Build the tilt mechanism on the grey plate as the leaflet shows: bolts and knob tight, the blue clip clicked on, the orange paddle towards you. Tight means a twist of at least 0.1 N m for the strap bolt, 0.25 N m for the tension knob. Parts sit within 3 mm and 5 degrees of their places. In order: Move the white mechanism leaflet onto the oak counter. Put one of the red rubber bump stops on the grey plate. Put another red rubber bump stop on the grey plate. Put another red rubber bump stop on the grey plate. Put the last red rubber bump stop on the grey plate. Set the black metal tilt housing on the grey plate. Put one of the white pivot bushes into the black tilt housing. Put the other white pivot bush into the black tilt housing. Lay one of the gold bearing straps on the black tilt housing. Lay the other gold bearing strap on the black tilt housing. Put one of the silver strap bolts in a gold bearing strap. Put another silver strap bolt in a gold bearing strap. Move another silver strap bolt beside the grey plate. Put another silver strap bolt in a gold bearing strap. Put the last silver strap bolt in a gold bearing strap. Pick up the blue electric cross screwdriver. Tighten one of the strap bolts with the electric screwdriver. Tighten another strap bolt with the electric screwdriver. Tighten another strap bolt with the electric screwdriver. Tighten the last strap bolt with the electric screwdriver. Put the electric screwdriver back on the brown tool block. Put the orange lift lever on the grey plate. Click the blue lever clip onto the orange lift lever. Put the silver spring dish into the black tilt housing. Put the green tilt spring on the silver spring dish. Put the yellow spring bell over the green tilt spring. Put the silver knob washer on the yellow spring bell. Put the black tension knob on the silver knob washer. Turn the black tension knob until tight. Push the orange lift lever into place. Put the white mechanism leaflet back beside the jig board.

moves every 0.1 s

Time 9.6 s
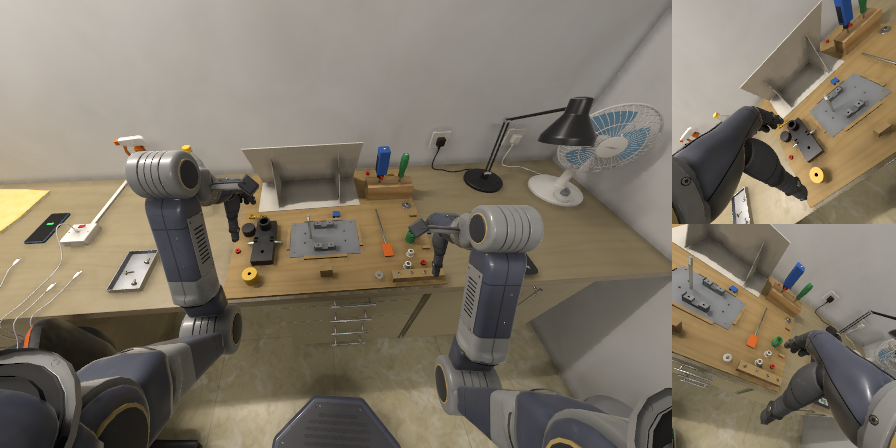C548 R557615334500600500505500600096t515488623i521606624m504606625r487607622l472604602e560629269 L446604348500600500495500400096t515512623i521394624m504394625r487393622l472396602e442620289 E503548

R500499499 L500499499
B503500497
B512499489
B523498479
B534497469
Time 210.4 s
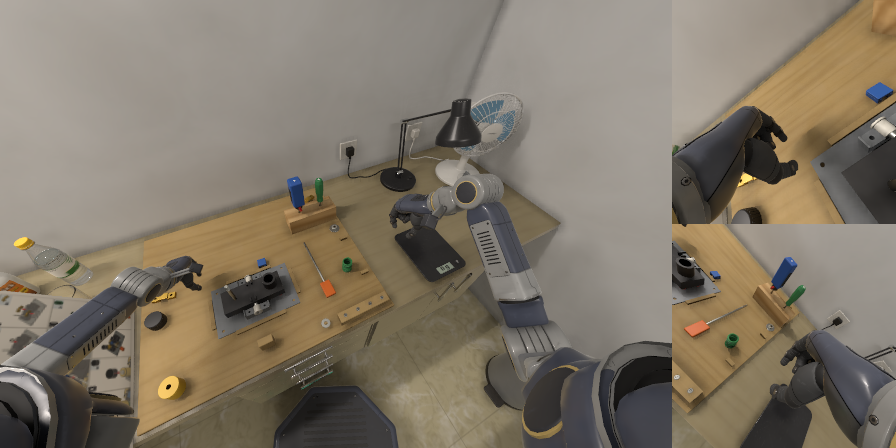C550 R547631356499600499433500574020t515523625i515571626m506543574r490540566l479539559e590617276 L395670337509600503537500407019t515477625i515430625m506456574r491460566l478461559e382594237 E498550

L487501495501482498500e511518491
L488501495501481499500e512519492
L488500494501481499500
L487500494501482499500
L487501494501482499500
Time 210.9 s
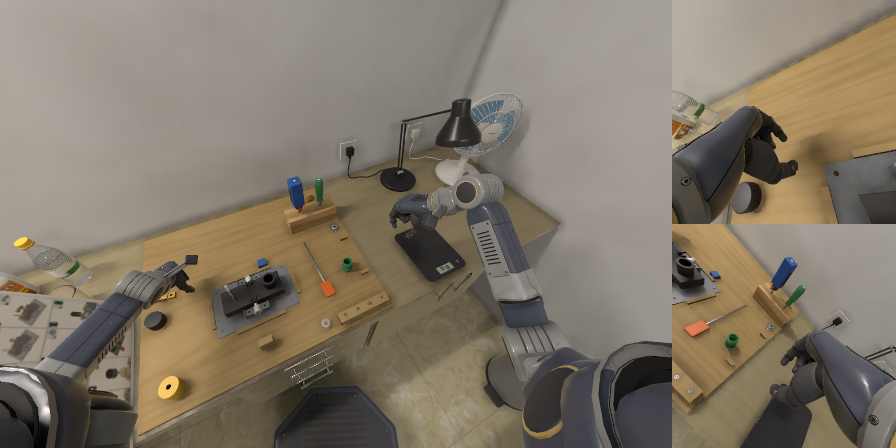C550 R547631356499600499433500574020t515523625i515571626m506543574r490540566l479539559e590617276 L387671334510599509566500425019t515477625i515430625m506456574r491460566l478461559e389603233 E498550

L487501495502482499500
L488501495502482499500
L488501494501482499500e510511502
L487501494501482499500e508510503
L487501495502482499500e509511504
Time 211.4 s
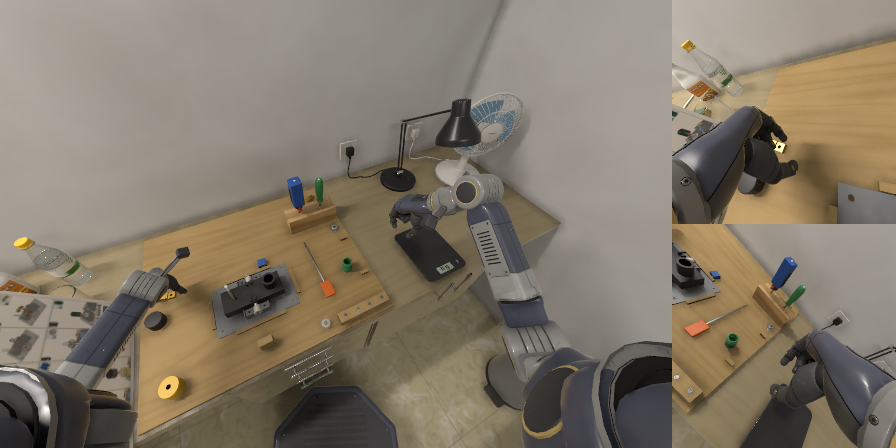C550 R547631356499600499433500574020t515523625i515571626m506543574r490540566l479539559e590617276 L380671332508598515588500452019t515477625i515430625m506456574r491460566l478461559e395611232 E498550

L488501494502482499500e510511505
L488500494502482499500e514513506
L488500495502482500500
L488501495502482500500
L488501494502481500500
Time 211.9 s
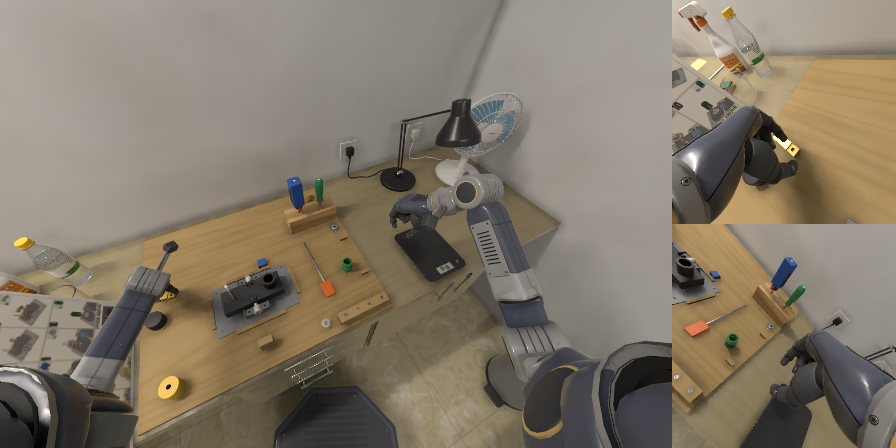C550 R547631356499600499433500574020t515523625i515571626m506543574r490540566l479539559e590617276 L373672330504598521599500485019t515477625i515430625m506456574r491460566l478461559e401617235 E498550

L488501494502481500500
L487500495502482500500
L488501495502482500500e500501512
L489503495502483501500
L490504496502486501500
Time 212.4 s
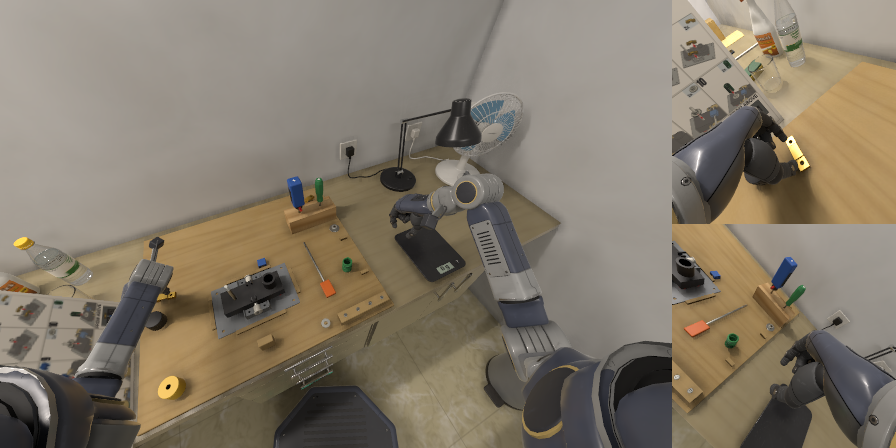C550 R547631356499600499433500574020t515523625i515571626m506543574r490540566l479539559e590617276 L366673327496597525598500518019t515477625i515430625m506456574r491460566l478461559e403619240 E498550

L494506498501491500500
L497507499500495500500
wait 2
L500499499
hold
Lt500504500i500495501
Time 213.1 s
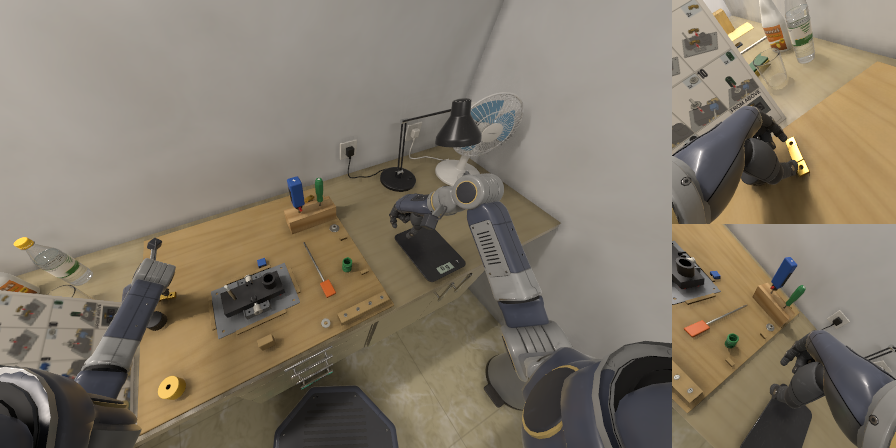C550 R547631356499600499433500574020t515523625i515571626m506543574r490540566l479539559e590617276 L364676327494597525597500525019t515478625i515429625m506456574r491460566l478461559e404619243 E498550

Lt500513500i500487501
Lt500520499i500480500
Lt500521500i500480500
hold
Lt500507500
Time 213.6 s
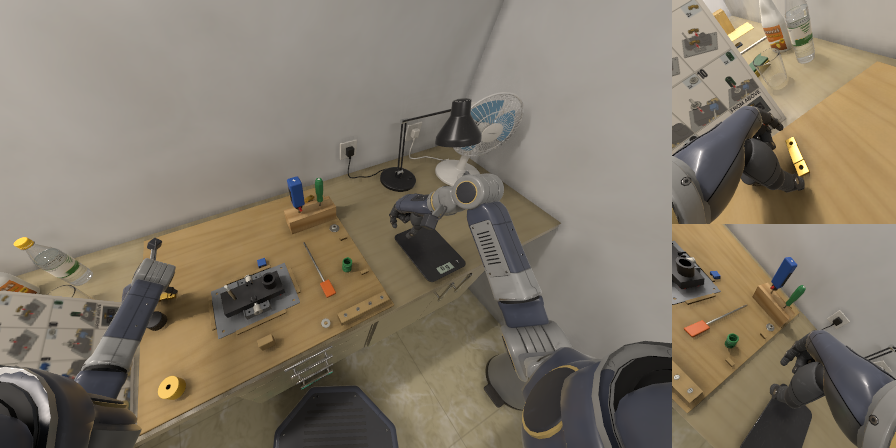C550 R547631356499600499433500574020t515523625i515571626m506543574r490540566l479539559e590617276 L364676327494597525597500525057t515502625i515404626m506456574r491460566l478461559e404619243 E498550

L501501500
L501507501501498500500
L501513502501497501500
L501515502500498501500
L500513502500499500500
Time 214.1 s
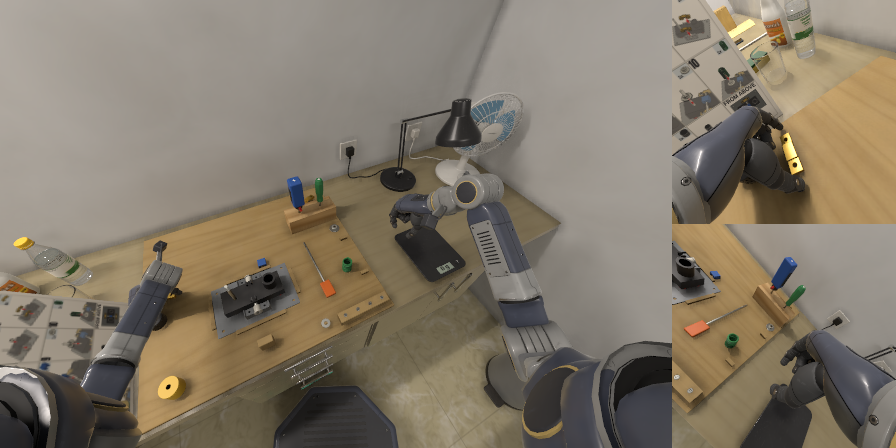C550 R547631356499600499433500574020t515523625i515571626m506543574r490540566l479539559e590617276 L364681328493597525596500528057t515503625i515404626m506456574r491460566l478461559e405620245 E498550

L500507500
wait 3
Lt500496500i500503500
hold
Li500503500
Lt500496500i500503500
Lt500496500
Lt500496500i500503500
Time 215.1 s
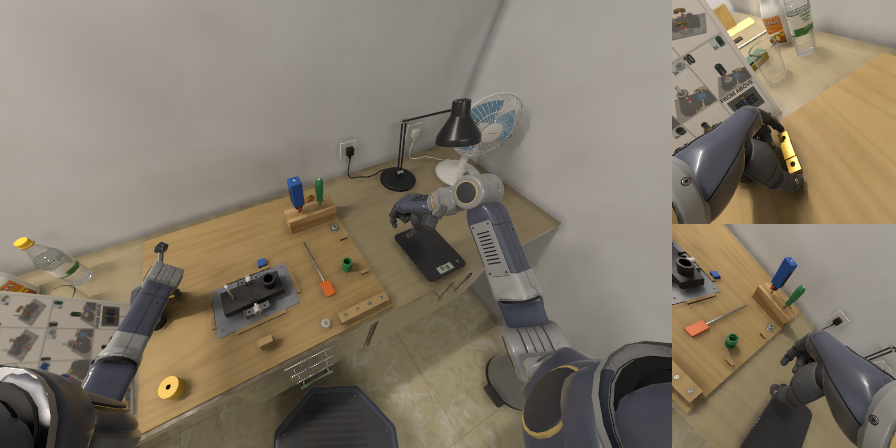C550 R547631356499600499433500574020t515523625i515571626m506543574r490540566l479539559e590617276 L364683328493597525596500528049t515497625i515409626m506456574r491460566l478461559e405620246 E498550

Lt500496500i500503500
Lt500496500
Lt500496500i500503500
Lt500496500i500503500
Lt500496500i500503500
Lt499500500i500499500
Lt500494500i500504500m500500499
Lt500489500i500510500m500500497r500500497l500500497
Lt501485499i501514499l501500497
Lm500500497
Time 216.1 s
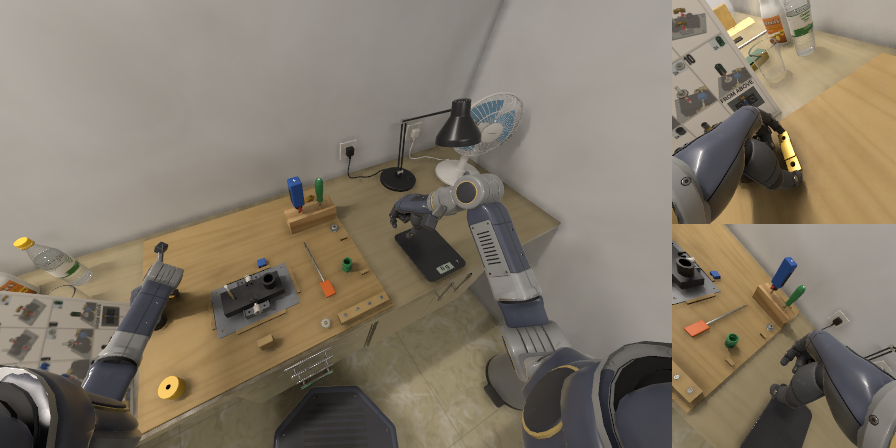C550 R547631356499600499433500574020t515523625i515571626m506543574r490540566l479539559e590617276 L364683328493597525596500528042t516493624i515415626m506456571r491460563l479461557e405620246 E498550

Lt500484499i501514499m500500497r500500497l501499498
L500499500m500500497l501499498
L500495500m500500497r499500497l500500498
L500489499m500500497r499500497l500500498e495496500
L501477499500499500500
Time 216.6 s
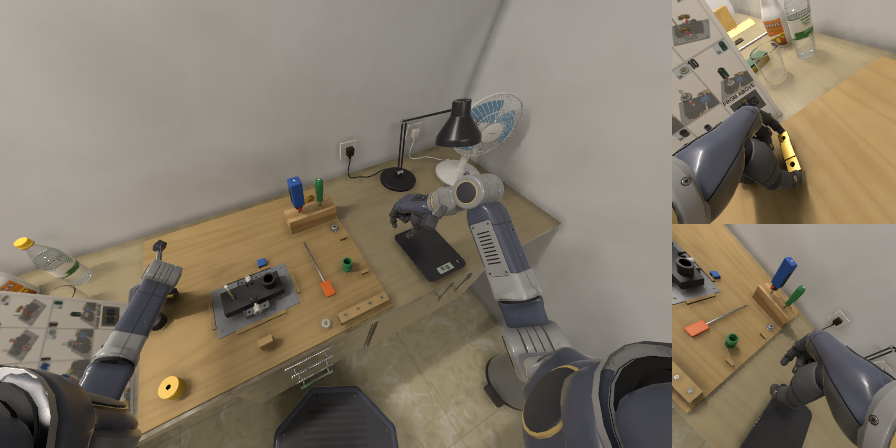C550 R547631356499600499433500574020t515523625i515571626m506543574r490540566l479539559e590617276 L364680328493597525596500528042t515493624i515415625m506456567r490460559l479460554e405620246 E498550

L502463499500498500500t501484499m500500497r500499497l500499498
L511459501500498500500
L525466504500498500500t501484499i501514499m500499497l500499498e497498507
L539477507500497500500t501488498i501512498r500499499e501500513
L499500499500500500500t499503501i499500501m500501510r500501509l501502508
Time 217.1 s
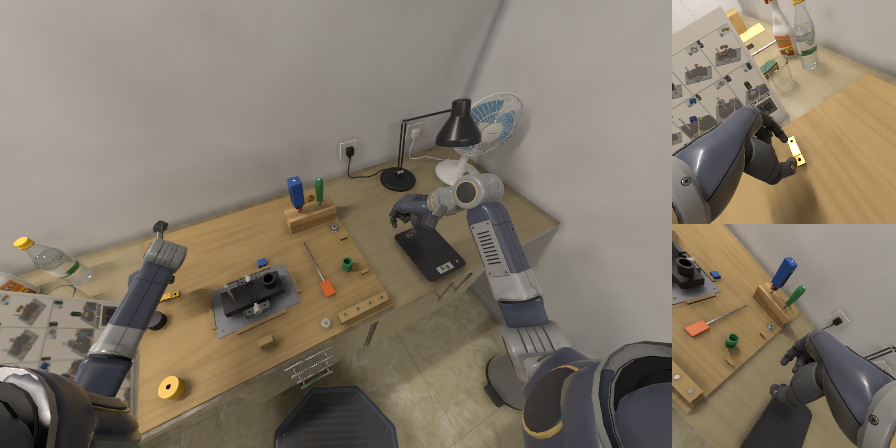C550 R547631356499600499433500574020t515523625i515571626m506543574r490540566l479539559e590617276 L375663331492596525595500532012t516472623i517435624m506455563r490459557l478459551e403619248 E498550

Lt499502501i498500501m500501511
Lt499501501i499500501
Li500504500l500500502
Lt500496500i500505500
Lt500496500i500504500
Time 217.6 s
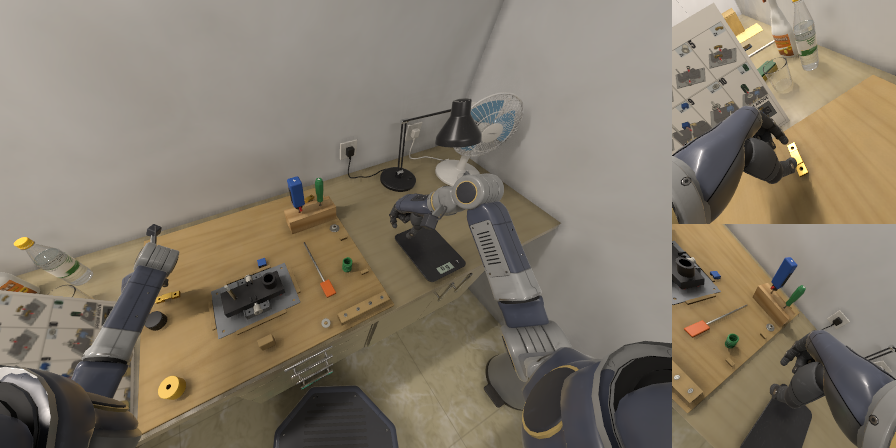C550 R547631356499600499433500574020t515523625i515571626m506543574r490540566l479539559e590617276 L369665329492597525595500531012t515473624i515435625m506456574r490460566l479461560e403618246 E498550

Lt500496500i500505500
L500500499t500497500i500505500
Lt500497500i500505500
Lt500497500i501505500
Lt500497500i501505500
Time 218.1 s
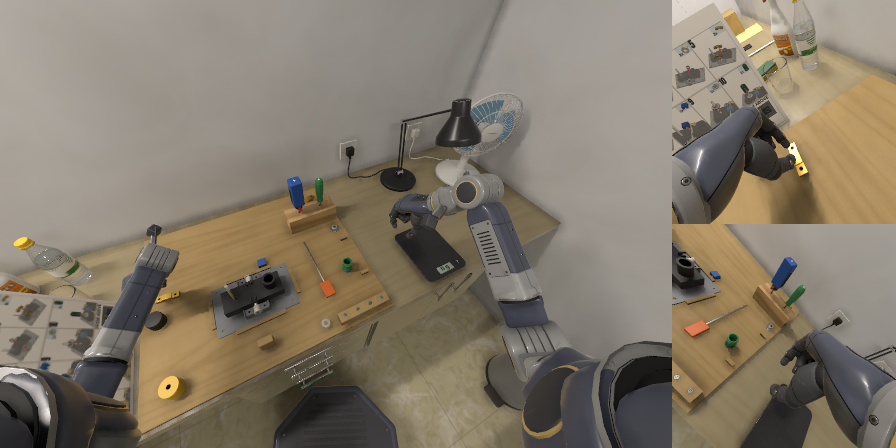C550 R547631356499600499433500574020t515523625i515571626m506543574r490540566l479539559e590617276 L369666329492597525595500531003t515468624i516443626m506456574r490460566l479461560e403618246 E498550

Lt500496500i501505500
Lt500496500i501505500
Lt500496500i500504499
L500500499t500503500i499497500
L500505497500499500500t500512500i498482500
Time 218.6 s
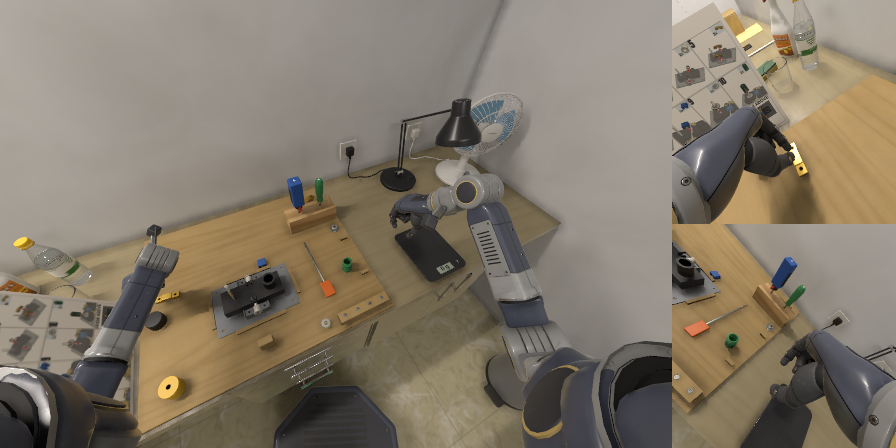C550 R547631356499600499433500574020t515523625i515571626m506543574r490540566l479539559e590617276 L369666329492597525595500531000t515465624i516446625m506456574r490460566l479461560e403618246 E498550

L499511496500498500500t500520500i499474500
L499518495500497500500t500525500i499472500
L499521495500497500500t500527500i500472500
L499518497t500520500i500480500
L499511499
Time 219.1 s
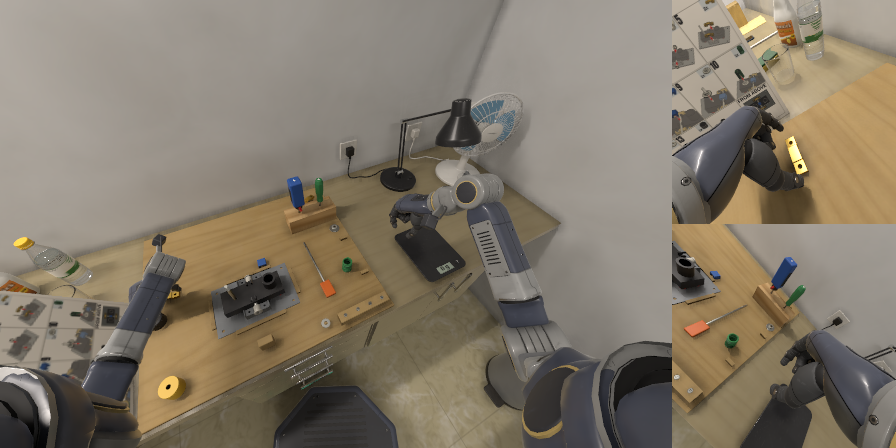C550 R547631356499600499433500574020t515523625i515571626m506543574r490540566l479539559e590617276 L368676328491597524594500535054t515500624i515405626m506456574r490460566l479461560e406621246 E498550

L500504499
hold
hold
hold
L499507500
L499514501500499501500e499499505
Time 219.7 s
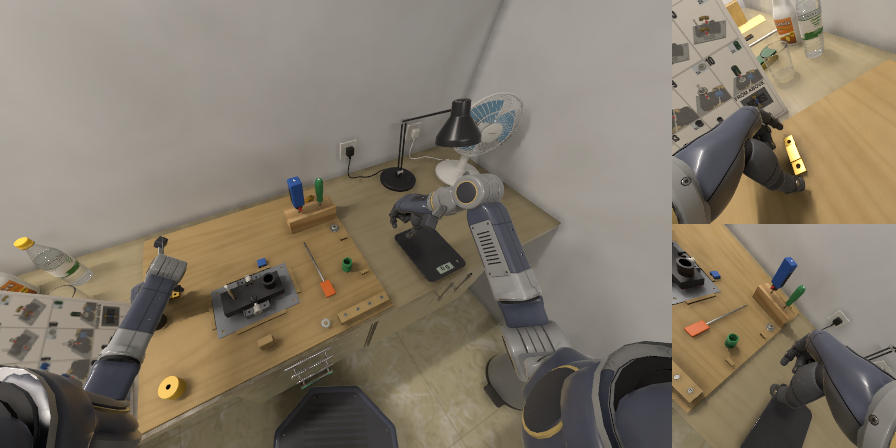C550 R547631356499600499433500574020t515523625i515571626m506543574r490540566l479539559e590617276 L368678328491597524594500535057t515502624i515404626m506456574r490460566l479461560e406621247 E498550

L499515501e499499506
L499512501e500499505
L500507500
hold
hold
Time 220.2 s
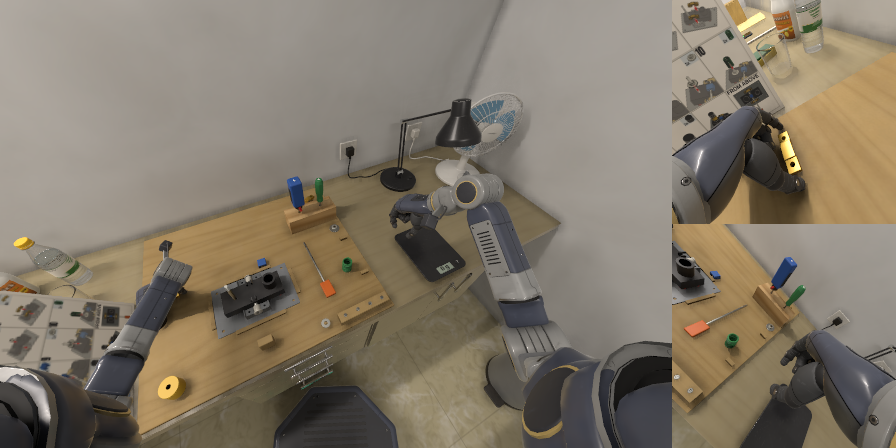C550 R547631356499600499433500574020t515523625i515571626m506543574r490540566l479539559e590617276 L367683329490597524593501536057t516502624i515404626m506456574r490460566l479461560e406621249 E498550

hold
Lt500496500i500503500
Lt500495500i500504500
hold
Lt500494500i500503499
Lt499494500i499503500
Lt499494500i500504500
Lt499494500i500506500
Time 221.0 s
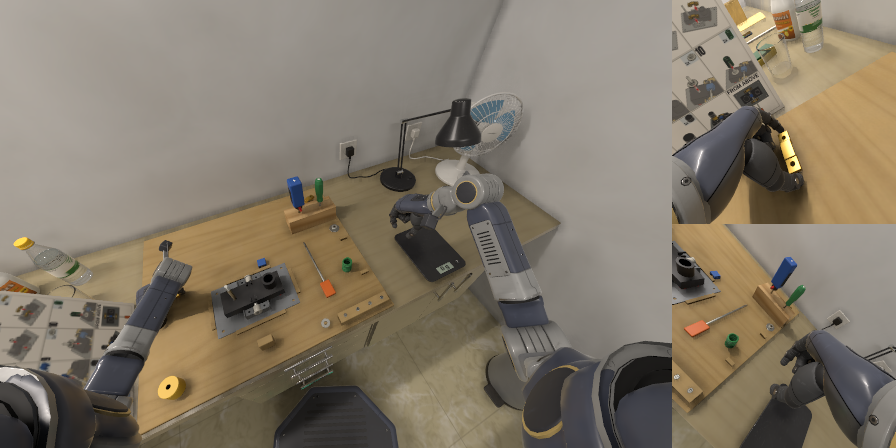C550 R547631356499600499433500574020t515523625i515571626m506543574r490540566l479539559e590617276 L367683329490597524593500536048t516497624i515411626m506456574r490460566l479461560e406621249 E498550

Lt499494500i500504500
Lt500494500i500505500
Lt500494500i500501500
Lt499496500i500503500
Lt500490501i501508500m500500498r500499498l500500498
Lt500484500i501514499m500500497r500500497
Lt500483500i501514499m500500497r500500497l501500497
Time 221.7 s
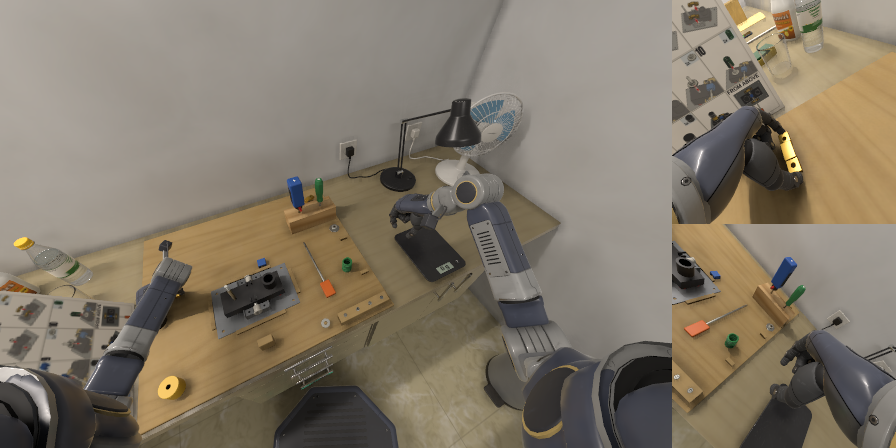C550 R547631356499600499433500574020t515523625i515571626m506543574r490540566l479539559e590617276 L367683329491597524593500536043t516495624i515416625m506456572r490460564l479461558e406621249 E498550

Lt500482499i501514499m500500497r500500497
Lm500500497r500500497l501499497
L500499499m500500497r500500497
L500493499m500500497r500500497l500500498
L500485499m500500497r500499497l500500498
